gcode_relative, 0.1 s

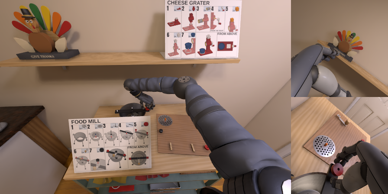R 607 -245 176, 0 0 -100, -39 -92 0, 31, tips 15 22 124, 25 68 125, 6 69 125, -10 43 56, -22 42 50. L 373 330 550, 59 -80 -10, -78 -53 -33, 96, tips 15 12 123, 21 -106 124, 4 -106 125, -13 -107 122, -28 -104 102. Base. Camera 131 -33 647, 75 -31 -58, -39 -92 0

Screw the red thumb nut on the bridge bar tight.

T1 G91 G1 X0.0 Y-0.4 Z0.0 A0.0 B0.0 C7.5 S30.9
